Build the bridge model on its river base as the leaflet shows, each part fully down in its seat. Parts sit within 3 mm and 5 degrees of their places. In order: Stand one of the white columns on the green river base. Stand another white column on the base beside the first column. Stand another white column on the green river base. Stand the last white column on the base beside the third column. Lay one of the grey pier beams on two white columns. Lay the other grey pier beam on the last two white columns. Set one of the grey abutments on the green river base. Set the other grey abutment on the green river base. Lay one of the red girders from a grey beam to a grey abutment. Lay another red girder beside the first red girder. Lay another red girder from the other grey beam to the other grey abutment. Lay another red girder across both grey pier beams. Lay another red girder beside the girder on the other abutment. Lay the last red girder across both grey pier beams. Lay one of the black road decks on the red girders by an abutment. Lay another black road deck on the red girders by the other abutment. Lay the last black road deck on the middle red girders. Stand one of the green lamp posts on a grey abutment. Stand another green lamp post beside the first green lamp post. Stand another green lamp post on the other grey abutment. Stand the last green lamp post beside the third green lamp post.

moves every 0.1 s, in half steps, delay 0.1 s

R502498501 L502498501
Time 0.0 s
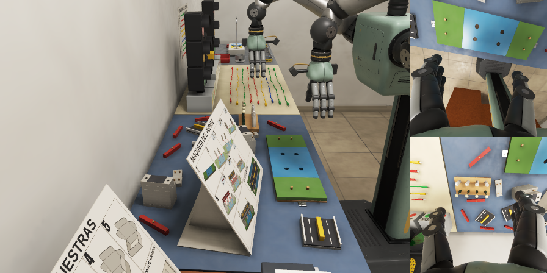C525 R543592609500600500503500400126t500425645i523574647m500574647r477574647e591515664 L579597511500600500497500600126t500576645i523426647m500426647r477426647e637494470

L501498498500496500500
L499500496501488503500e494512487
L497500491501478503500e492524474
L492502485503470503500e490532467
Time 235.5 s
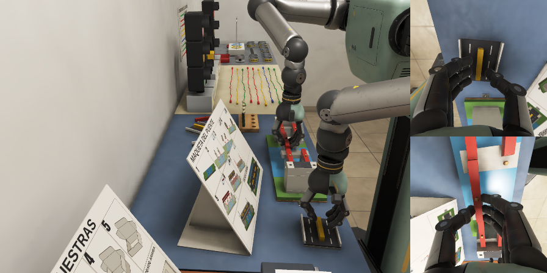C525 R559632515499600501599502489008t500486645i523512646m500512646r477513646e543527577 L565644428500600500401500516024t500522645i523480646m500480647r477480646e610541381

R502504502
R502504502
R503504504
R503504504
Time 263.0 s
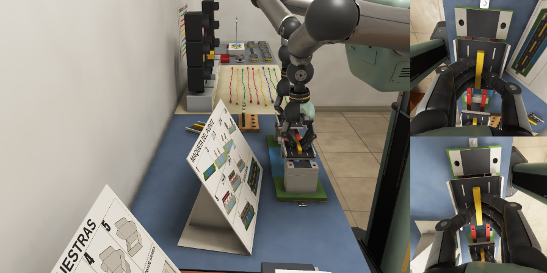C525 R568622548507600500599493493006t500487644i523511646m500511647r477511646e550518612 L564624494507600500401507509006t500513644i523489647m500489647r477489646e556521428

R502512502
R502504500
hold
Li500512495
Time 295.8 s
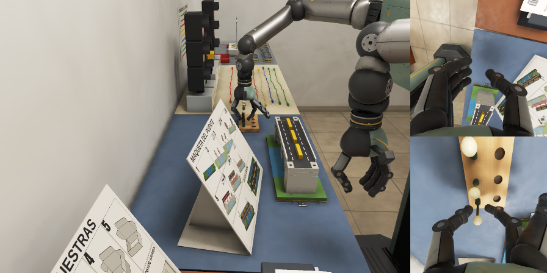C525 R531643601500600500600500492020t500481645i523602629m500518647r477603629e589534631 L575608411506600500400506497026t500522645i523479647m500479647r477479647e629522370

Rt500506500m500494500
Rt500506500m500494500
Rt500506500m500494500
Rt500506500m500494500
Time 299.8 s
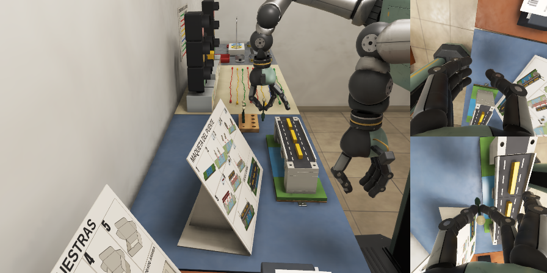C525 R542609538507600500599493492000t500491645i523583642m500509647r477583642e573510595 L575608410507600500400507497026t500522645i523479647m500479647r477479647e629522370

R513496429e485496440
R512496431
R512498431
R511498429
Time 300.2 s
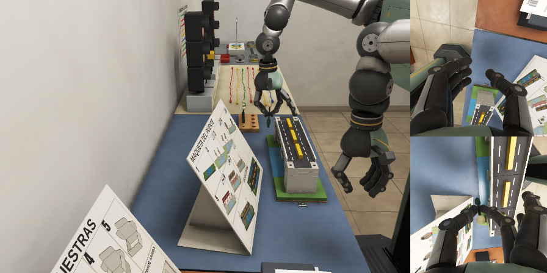C525 R544608523507600500599493492000t500491645i523583642m500508647r477583642e570509586 L575608410506600500400506497026t500522645i523479647m500479647r477479647e629522370

R511498429
R511496429
R512496431
R514496431
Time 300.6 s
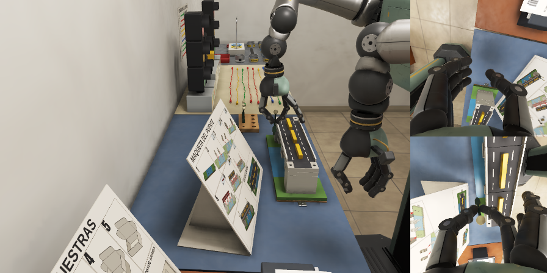C525 R547608505507600500599493492000t500491645i523583642m500508647r477583642e568511569 L575608410506600500400506497026t500522645i523479647m500479647r477479647e629522370

R515498429
R515500429e505504428
R518504430e509504428
R518504434
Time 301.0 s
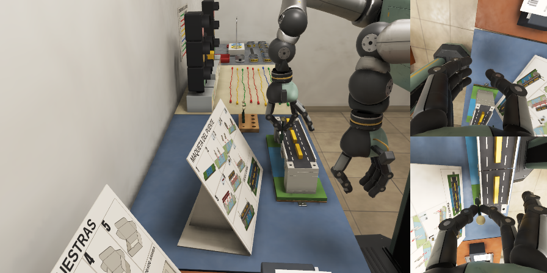C525 R549608491508600500599492492000t500491645i523583642m500508647r477583642e569512557 L575608410506600500400506497026t500522645i523479647m500479647r477479647e629522370

R519506438
R515512451
R509518468
R506520485
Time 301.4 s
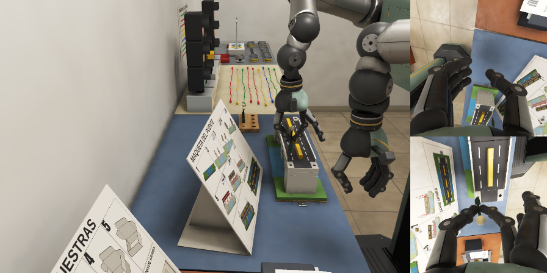C525 R553610477507600500599493492000t500491645i523583642m500508647r477583642e571514545 L575608410506600500400506497026t500522645i523479647m500479647r477479647e629522370

R504518497
R503510504
R503502504
hold
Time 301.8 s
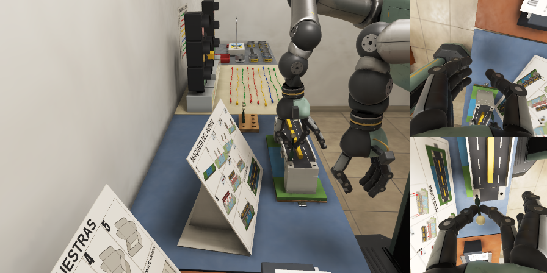C525 R553614475507600500599493492000t500491645i523583642m500508647r477583642e571517542 L575608410506600500400506497026t500522645i523479647m500479647r477479647e629522370

hold
hold
R500502502499500496500
R498506500499500494500
R500508502
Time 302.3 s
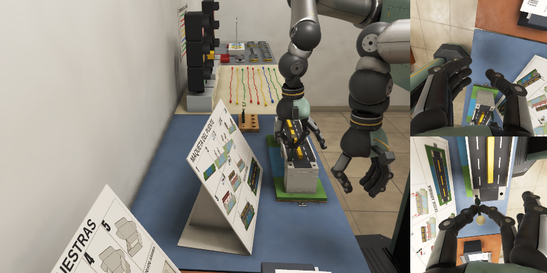C525 R553614475508600500599492492000t500491645i523583642m500508647r477583642e571517542 L575608410506600500400506497026t500522645i523479647m500479647r477479647e629522370

R502508502
R502508502
R502506502
hold
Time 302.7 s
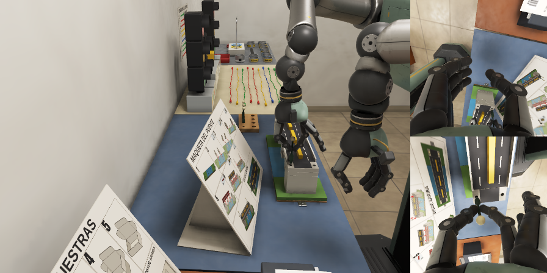C525 R553617475510599500599490492000t500491645i523583642m500508647r477583642e571519542 L575608410506600500400506497026t500522645i523479647m500479647r477479647e629522370

hold
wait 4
R503498504502500500500
hold
R503498504
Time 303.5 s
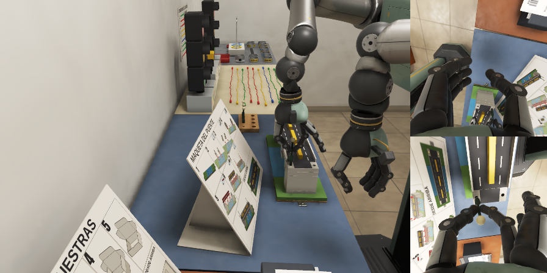C525 R553617475510599500599490492000t500491645i523583642m500508647r477583642e571519541 L575608410506600500400506497026t500522645i523479647m500479647r477479647e629522370

hold
hold
hold
R502500502
hold
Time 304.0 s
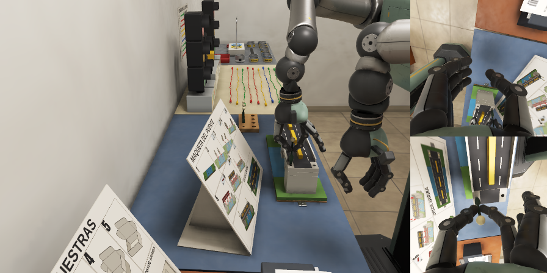C525 R553617475510599500599490492000t500491645i523583642m500508647r477583642e571519541 L575608410506600500400506497026t500522645i523479647m500479647r477479647e629522370

R502502502
R502504502
R502504502
R502504502
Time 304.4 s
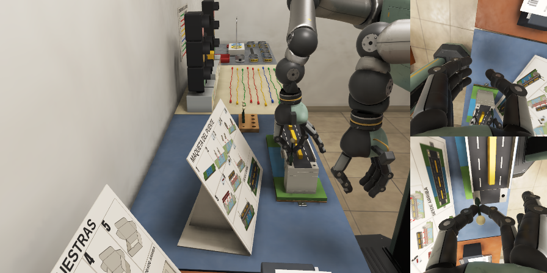C525 R553618475510599501599490492000t500491645i523583642m500508647r477583642e571520541 L575608410506600500400506497026t500522645i523479647m500479647r477479647e629522370

R502504502
R503504504
R503504504
R502504502498500500500
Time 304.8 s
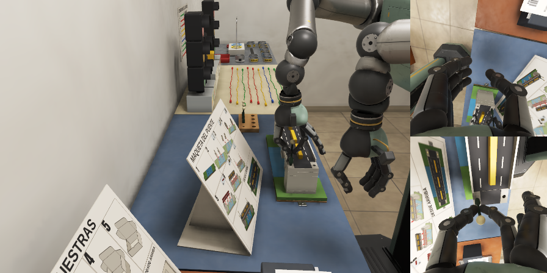C525 R553619475510599501599490492000t500491645i523583642m500508647r477583642e571520541 L575608410506600500400506497026t500522645i523479647m500479647r477479647e629522370

R502504502
R505504503
R505504503
R502504502
